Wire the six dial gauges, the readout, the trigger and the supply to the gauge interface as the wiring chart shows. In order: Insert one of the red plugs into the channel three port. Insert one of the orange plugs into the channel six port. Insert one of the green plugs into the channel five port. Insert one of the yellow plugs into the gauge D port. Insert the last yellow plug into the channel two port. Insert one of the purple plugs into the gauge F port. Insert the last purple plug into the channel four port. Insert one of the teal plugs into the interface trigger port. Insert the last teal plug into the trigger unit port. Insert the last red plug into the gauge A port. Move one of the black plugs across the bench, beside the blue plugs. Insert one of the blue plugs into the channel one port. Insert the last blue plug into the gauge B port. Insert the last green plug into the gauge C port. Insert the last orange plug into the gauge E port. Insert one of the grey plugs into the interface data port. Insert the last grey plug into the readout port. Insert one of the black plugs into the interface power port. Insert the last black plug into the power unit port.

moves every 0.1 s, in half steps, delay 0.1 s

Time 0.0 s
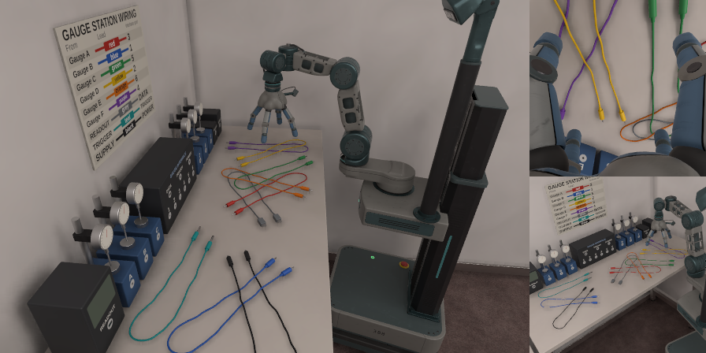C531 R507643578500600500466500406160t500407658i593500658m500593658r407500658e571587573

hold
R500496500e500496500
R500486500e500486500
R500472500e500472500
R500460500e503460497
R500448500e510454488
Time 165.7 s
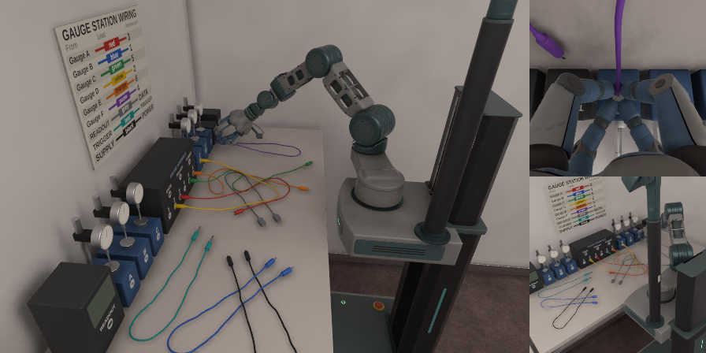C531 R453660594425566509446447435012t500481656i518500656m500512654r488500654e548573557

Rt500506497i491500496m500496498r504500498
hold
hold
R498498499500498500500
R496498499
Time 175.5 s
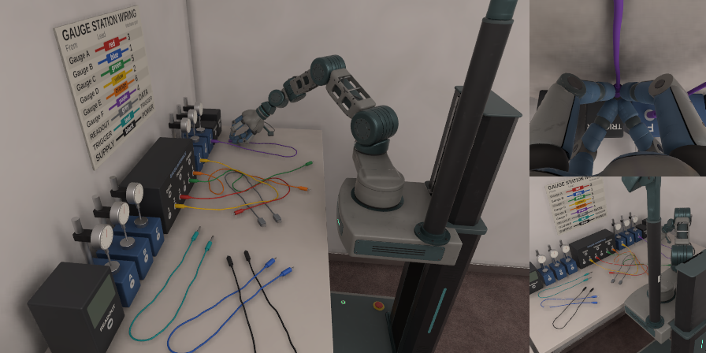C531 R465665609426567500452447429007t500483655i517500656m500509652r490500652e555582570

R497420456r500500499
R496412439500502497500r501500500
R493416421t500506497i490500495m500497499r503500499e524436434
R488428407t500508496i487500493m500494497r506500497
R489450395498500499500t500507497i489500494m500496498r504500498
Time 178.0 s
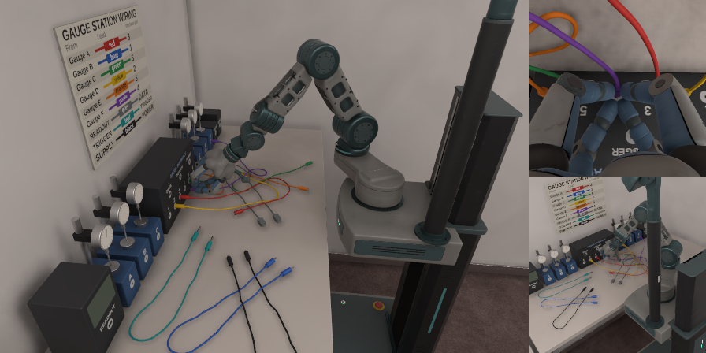C531 R444660503429570504446449433008t500482656i517500656m500510653r489500653e536560509

hold
Ri491500496
hold
hold
R502500501
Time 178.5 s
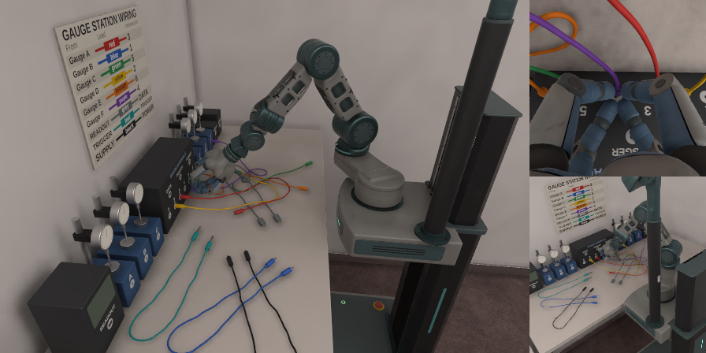C531 R444660503429570504446449433009t500482656i518500656m500511653r489500653e536560509

hold
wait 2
R496500502500504503500
R492500501502508507500
R491500498501506508500
R493498499501504506500
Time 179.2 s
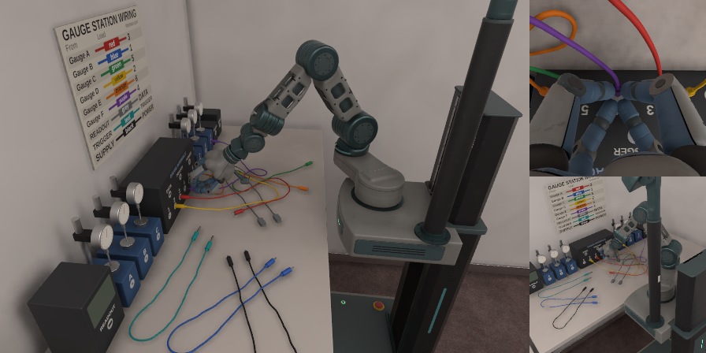C531 R443660503427568507446448434009t500482656i518500656m500511653r489500653e535561508

R490498502
R489500501
R489502501
R490498502
Rt500507497i488500494m500495497r505500497
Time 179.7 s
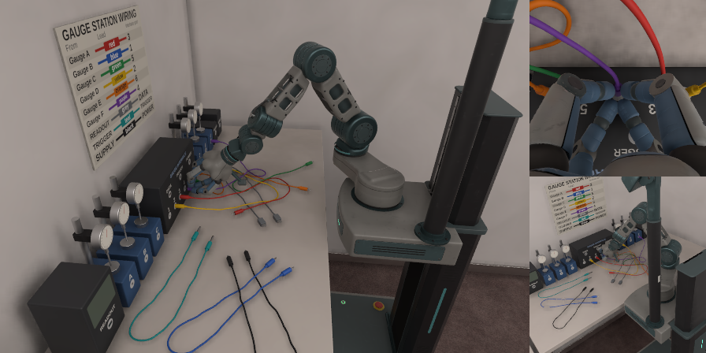C531 R441660503426567508445448435009t500482656i518500656m500511653r489500653e534561507

Rt500509496i485500492m500493496r507500496
R494500501t500510495i482500490m500490494r510500494
Rt500512494i480500489m500489493r511500493
Rt500514493i477500487m500486491r515500491
Rr514500491
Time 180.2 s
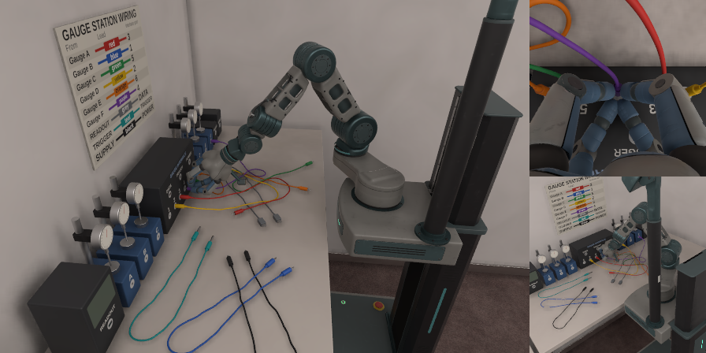C531 R440660503426567508445448435007t500483656i517500655m500509652r490500652e534561507

R493500499t500515492m500486491r514500491
hold
hold
hold
hold
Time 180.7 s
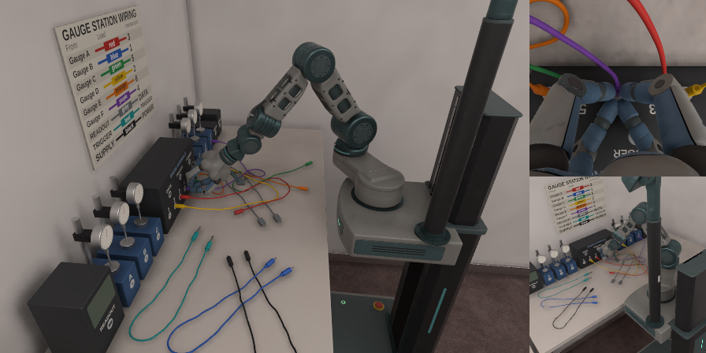C531 R440660503426567508445448435006t500483655i516500655m500509652r490500652e533562507

hold
R494498501
R492498501
R489500501
R483500502
R480498502
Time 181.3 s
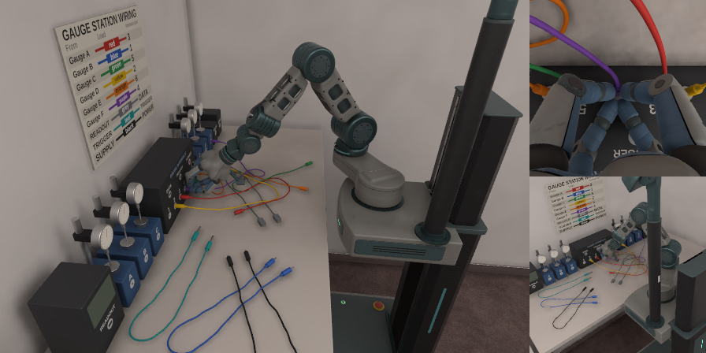C531 R439660503426567508445448435006t500483655i516500655m500509652r490500652e533562507

R477498502
R476500504
R480502502
R486502501
hold
